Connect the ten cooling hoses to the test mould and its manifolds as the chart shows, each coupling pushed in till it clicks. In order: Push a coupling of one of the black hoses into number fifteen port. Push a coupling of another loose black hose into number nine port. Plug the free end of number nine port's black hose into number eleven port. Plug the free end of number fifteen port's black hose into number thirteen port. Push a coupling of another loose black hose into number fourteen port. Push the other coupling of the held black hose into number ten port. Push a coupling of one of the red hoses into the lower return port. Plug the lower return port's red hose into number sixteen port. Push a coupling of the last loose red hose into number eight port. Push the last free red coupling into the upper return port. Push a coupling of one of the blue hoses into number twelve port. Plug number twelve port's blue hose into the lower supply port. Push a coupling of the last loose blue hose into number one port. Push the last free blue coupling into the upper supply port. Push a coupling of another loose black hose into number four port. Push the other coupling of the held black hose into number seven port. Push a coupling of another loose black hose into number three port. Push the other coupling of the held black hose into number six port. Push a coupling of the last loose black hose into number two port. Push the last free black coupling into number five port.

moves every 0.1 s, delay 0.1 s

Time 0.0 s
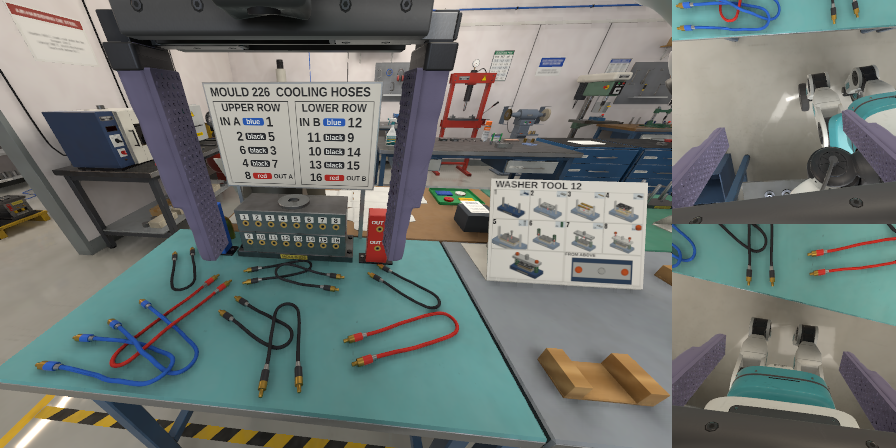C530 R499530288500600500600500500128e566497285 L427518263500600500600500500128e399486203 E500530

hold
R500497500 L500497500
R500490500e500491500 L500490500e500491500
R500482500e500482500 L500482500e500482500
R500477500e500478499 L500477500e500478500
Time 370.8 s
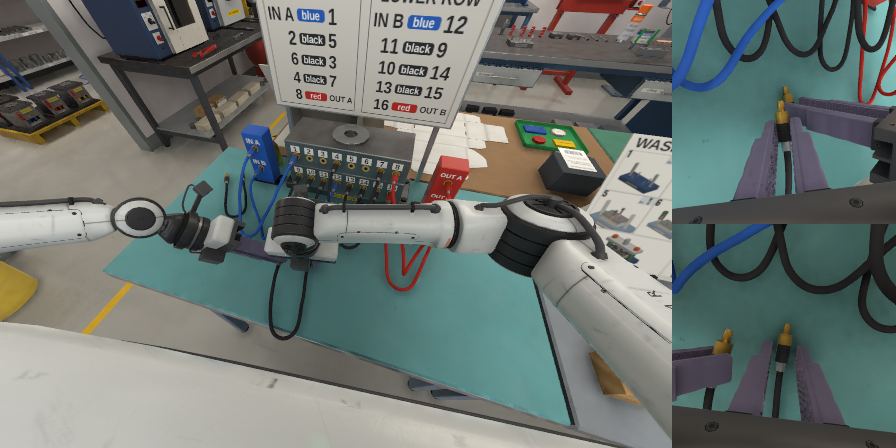C552 R488629319495595529599508492026e566560290 L474620316569571512572433482015e373540267 E510552

R500503501
R500503501
R500503501
hold
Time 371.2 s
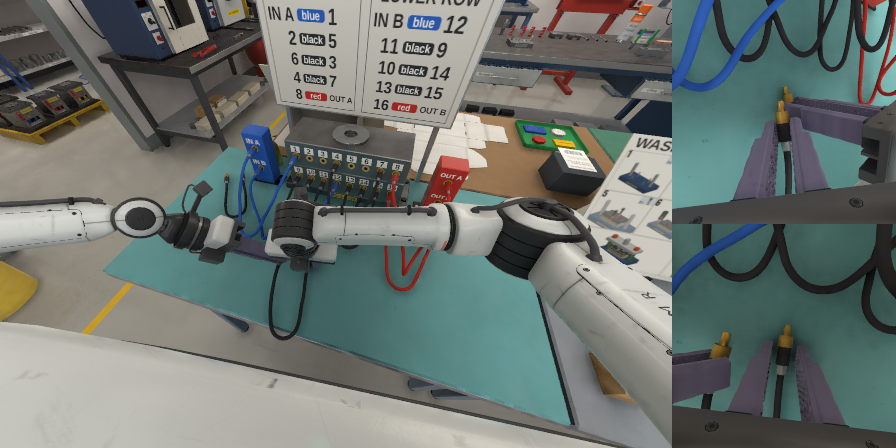C552 R488631319495595529599508491026e565561290 L474620316569571512572433482015e373540267 E510552

hold
hold
R500502501500500500474 L500500500
hold
hold
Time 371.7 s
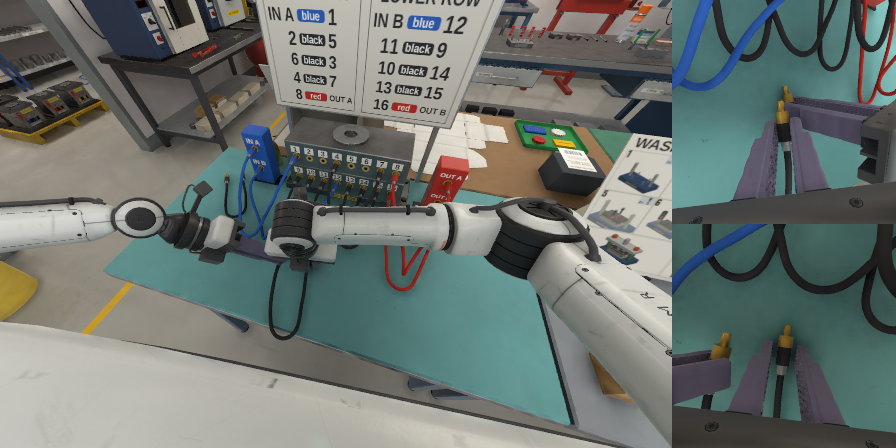C552 R488631319496596529599507491020e565561290 L474620316569571512572433482015e373540267 E510552

hold
hold
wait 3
R501499500e503496501 L500497500
R501495501500500501500 L500494500
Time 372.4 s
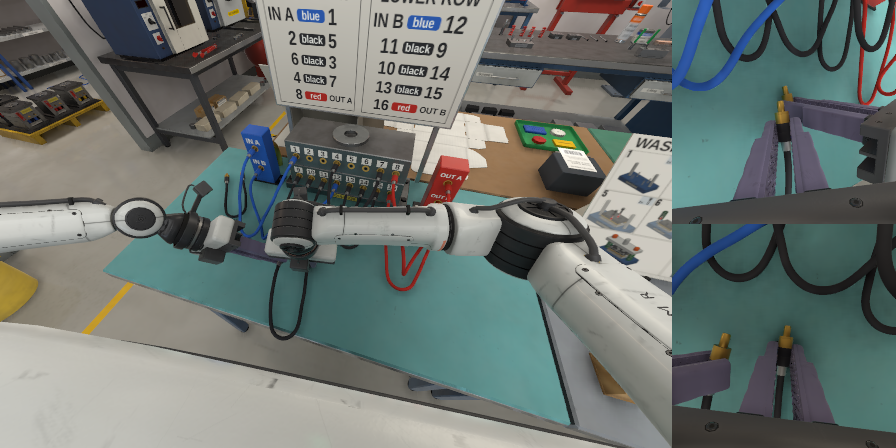C552 R488631319496595529599507491015e565560290 L474620316569571512572433482015e373540267 E510552

R502486501500500502500 L500488500
R504479500500500502500 L500483501500500501500
R507475500500501502500 L501480503500500502500
R509473502500502502500 L503480505501500503500
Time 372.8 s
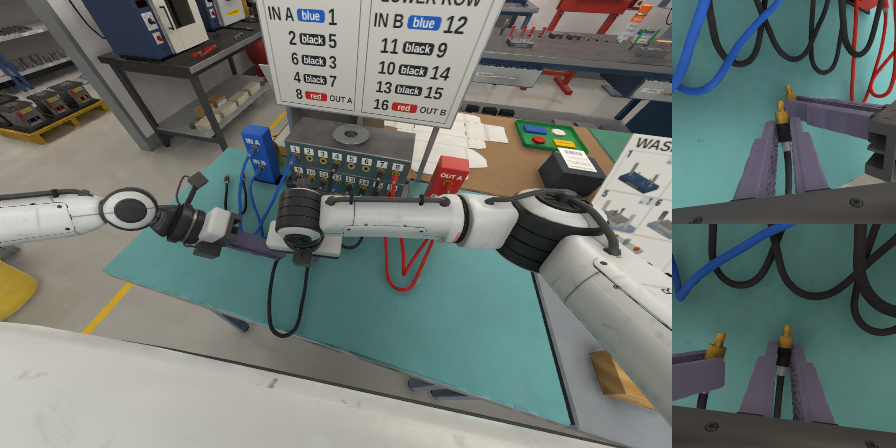C552 R490622320493595530599510490015e569557291 L474613316568572513573434482015e372539265 E510552

R511473503500503503500 L504481506501501504500
R513475503500504502500 L505481508501501505500
R514476503500504502500e514486501 L505481508501500505500
R515476503500504502500 L504482508501500505500
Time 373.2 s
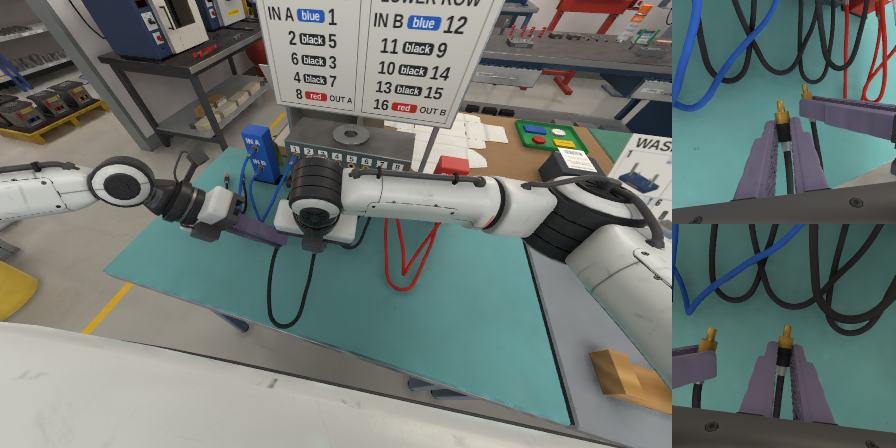C552 R495611321491595530598514485015e576552291 L476604319563577513578440480015e374536269 E510552

R515475504500505502500 L504482509502501505500
R515475504500505501500 L505483509502501505500
R514477505500504501500 L505483510501500506500
R514478507501504502500 L505483512501500506500
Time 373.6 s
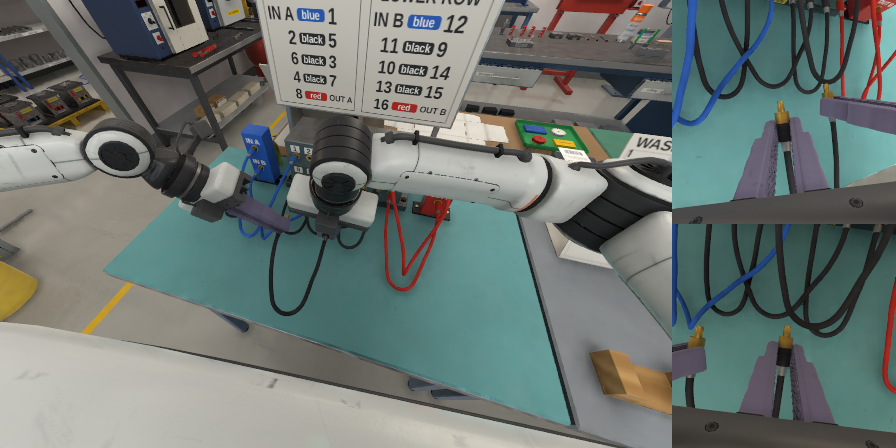C552 R502600323490594531596517479015e582547291 L478596323556581515582447478015e377533275 E510552

R515482511 L507486516502501506500
R515486516500502501500 L508490519502501506500e516484522
R513489520500502501500 L509493523502501507500
R513492522501502501500 L509496526502500508500
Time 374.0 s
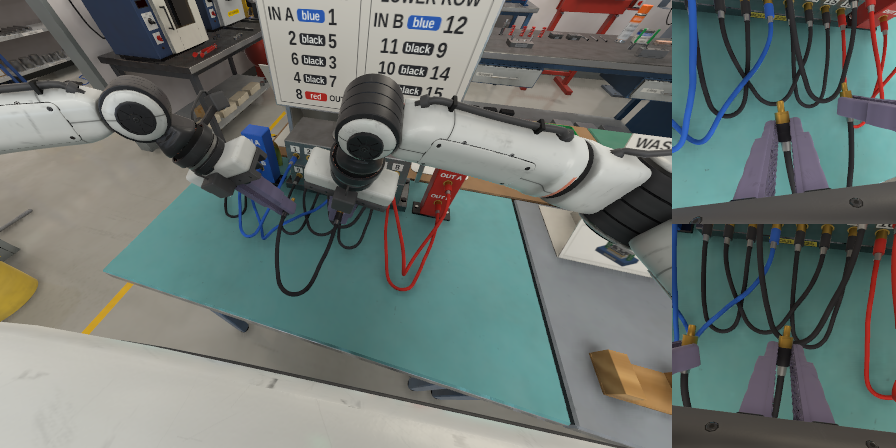C552 R508594329489594532595519475015e587544290 L481592332548586516587456476015e384527284 E510552

R513494522 L510496527503500507500
R514494523501501501500 L510495527503501507500
R514494523 L509496527503501507500
R512495522500501501500 L509498527503500507500
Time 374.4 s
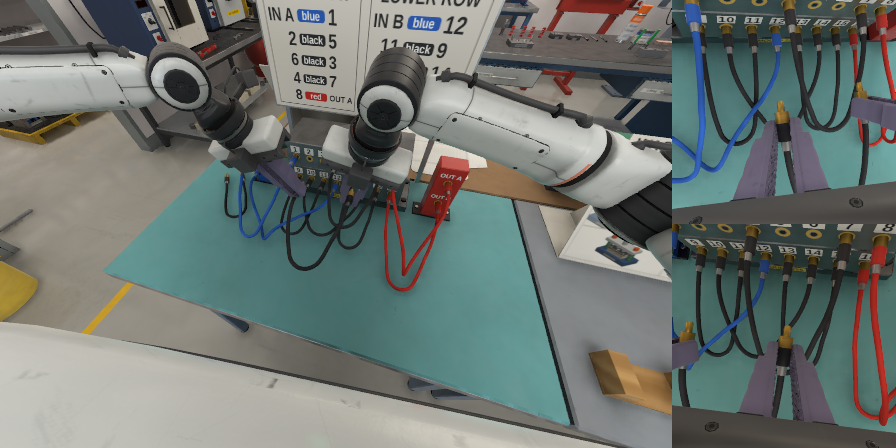C552 R514591339489594533594521474015e590544289 L486590344538590519591467474015e395522295 E510552

R510499522 L508502526502500506500
R509504522501501500500 L508505525502500504500e522495515
R508510522501501500500 L507511525501500502500
R507514521 L506515524501500501500
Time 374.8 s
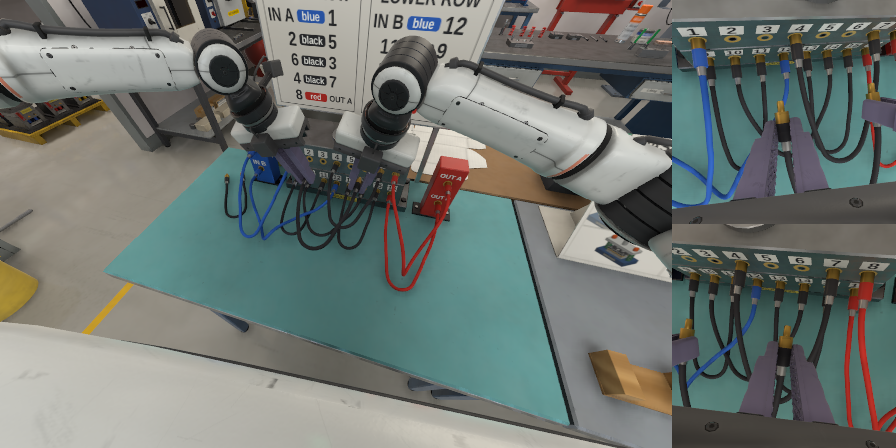C552 R519593349489594533594521472015e589544289 L489593355532593520593474473015e405521302 E510552

R506515522 L507516523
R505512522 L507513524
R505509520 L507509522
R506506518e495498502 L506506519
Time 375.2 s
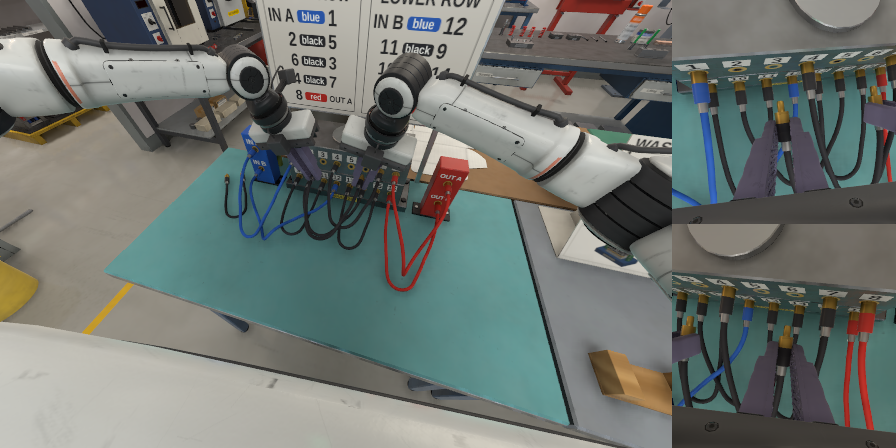C552 R521598358489594533594521472015e587547289 L492599365532593520593474473015e412525306 E510552

R504503513 L504504514
R503501507 L503501509
hold
hold
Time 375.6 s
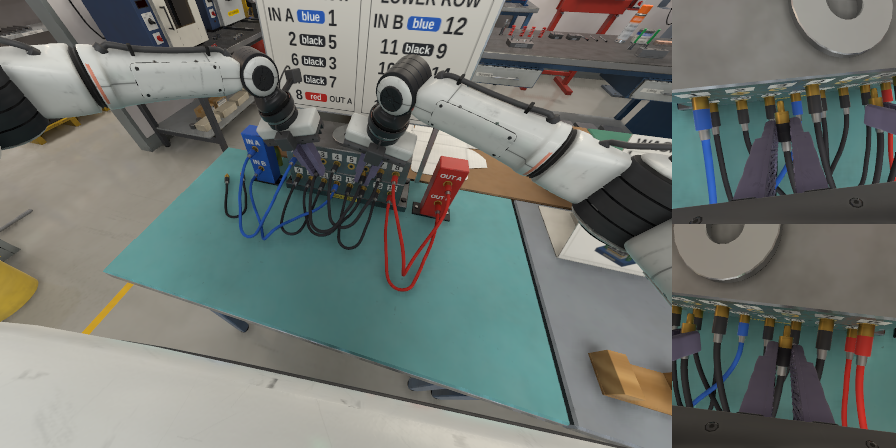C552 R523599362489594533594521472015e586546290 L494600369532592521593474473015e415526308 E510552

L500500500
R500500500
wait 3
L501501502
L501501504
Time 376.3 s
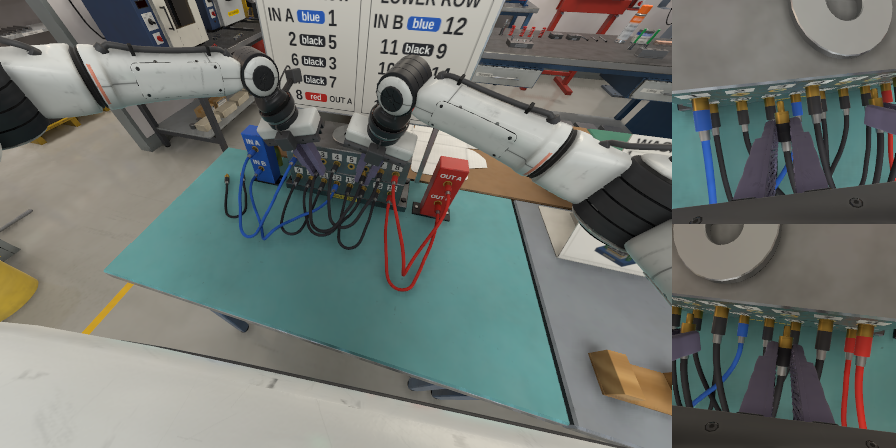C552 R523599362489594533594521472015e586546290 L494600370532592521593474473015e416527308 E510552

L501500504
L501499504
L501499504
hold
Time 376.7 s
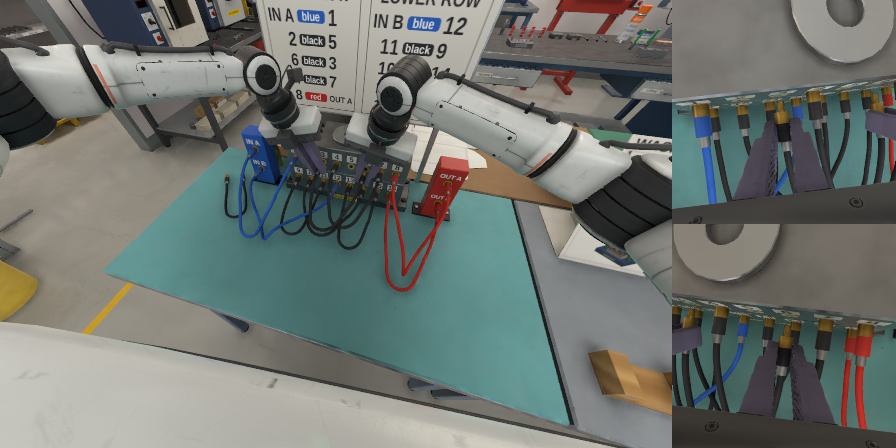C552 R523599362489594533594521472015e586546290 L494600371532592521593474473015e417527309 E510552

L500500502
L500500502e503497501
L501500502
L501500503
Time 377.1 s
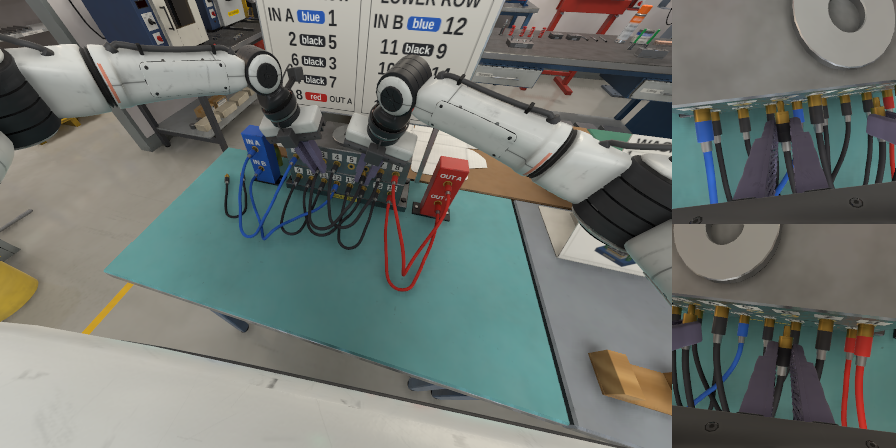C552 R523599362489594533594521472015e586546290 L495600372532592521593474473015e418526309 E510552

L501501502
L501501502
L501500503
L501500503
